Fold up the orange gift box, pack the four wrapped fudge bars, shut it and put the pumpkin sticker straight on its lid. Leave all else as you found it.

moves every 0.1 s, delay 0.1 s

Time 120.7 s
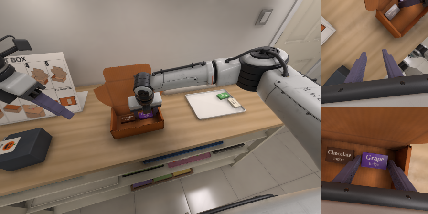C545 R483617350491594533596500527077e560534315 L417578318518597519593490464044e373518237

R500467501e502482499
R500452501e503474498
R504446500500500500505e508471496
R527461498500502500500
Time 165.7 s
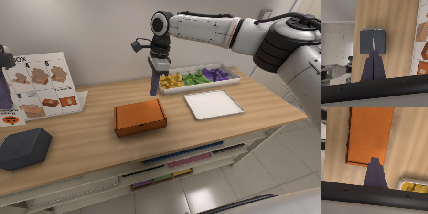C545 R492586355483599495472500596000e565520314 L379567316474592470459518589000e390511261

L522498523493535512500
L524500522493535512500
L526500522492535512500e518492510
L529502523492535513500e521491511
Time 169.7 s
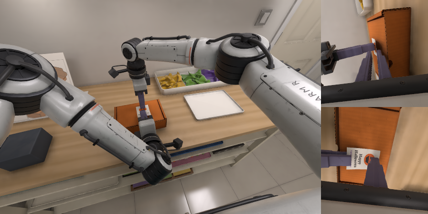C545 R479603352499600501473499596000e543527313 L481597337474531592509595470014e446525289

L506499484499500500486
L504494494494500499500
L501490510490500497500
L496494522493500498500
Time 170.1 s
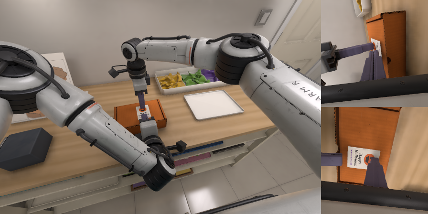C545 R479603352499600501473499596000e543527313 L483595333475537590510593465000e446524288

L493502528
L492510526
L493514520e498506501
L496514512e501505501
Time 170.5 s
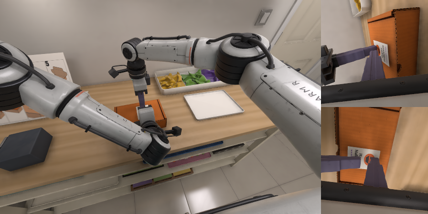C545 R479603352500600501473499596000e543527313 L481597344475540588511591461000e440522288

L500512504
L503507495
L505506487
L507507480
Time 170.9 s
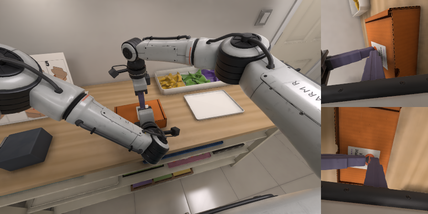C545 R479603352500600501473499596000e543527313 L480599344475539589511592463000e441524288

L507506477
L506506478
L506506480
L504506487
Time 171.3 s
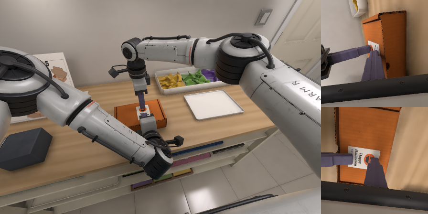C545 R479603352499600501473499596000e543527313 L483600337475538589511592463000e443526289

hold
R499509500
hold
R499507500 L501503496497500499500
R499497500 L501493496e496489499
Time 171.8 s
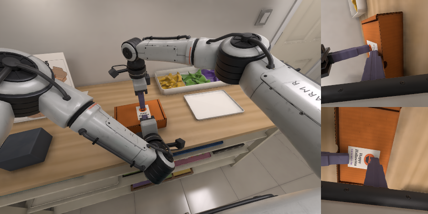C545 R479603352500600501473499596000e543527313 L483600335475538589511592463000e444527289

R501484500500501501540 L499482496496500499540e491480497
R507471500502509505540 L490474498490500497540e472470492
R517468499505518508540 L480473497483500496540
R533468500506523510540e562475499 L463474496480500495540
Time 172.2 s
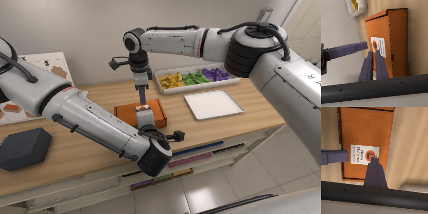C545 R481594352495600503482496598000e548523313 L480591333476550584514587452018e438518287

R548468501505523511540e575476492 L446476494480500494531e421468463
R561470500505522511540e581483484 L434478491481500494500e418473449
R567472498504520510540e580490475 L428479489482500495500e423484439
R549482498502514506540 L449485491488500497500
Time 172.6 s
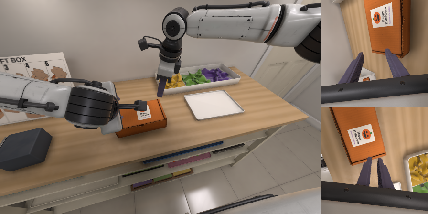C545 R504580352482597517518486597027e580513310 L455581330482574565520567429060e405504270

R520494499500506502522 L479494496
L495501501499499500500
R501501501
hold
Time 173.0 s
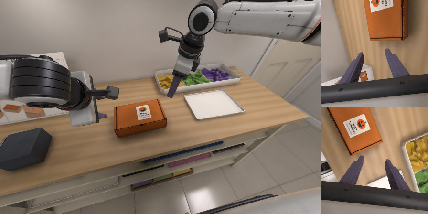C545 R513577351479596520528486595060e594512304 L446578328484579559522561424060e391503258

hold
hold
hold
L500500500
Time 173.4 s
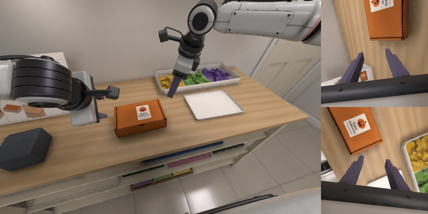C545 R513577351480596520527486595060e594512304 L446578328484579559522561424060e392503258

hold
hold
hold
hold
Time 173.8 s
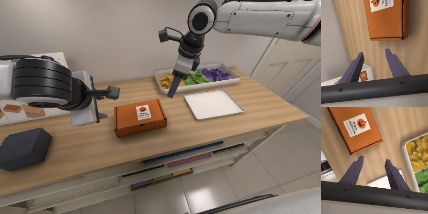C545 R513577351480596520527486595060e594512304 L446578328484579559522561424060e392503258

hold
hold
hold
hold
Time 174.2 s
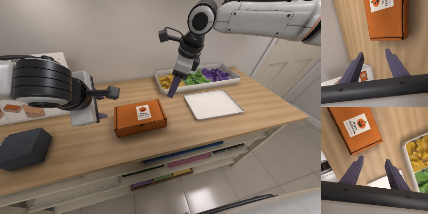C545 R513577351480596520527486595060e594512304 L446578328484579559522561424060e392503258

done
